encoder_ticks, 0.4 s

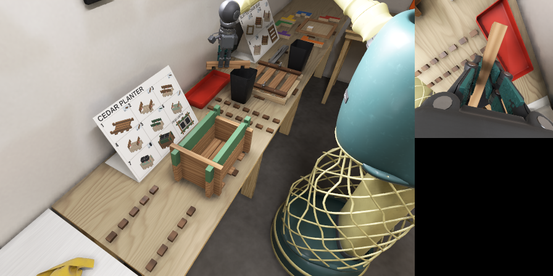R joints 122 44 56 111 103 72 33, 712 -196 234, 8 -3 -100, 44 -90 6, 18. Torso joints 693. Camera 453 902 854, 21 -68 -71, -96 -29 0
3436,2545,2687,3310,3223,2871,2420,18,693

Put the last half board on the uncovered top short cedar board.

3437,2440,2707,3319,3282,2846,2671,0,693
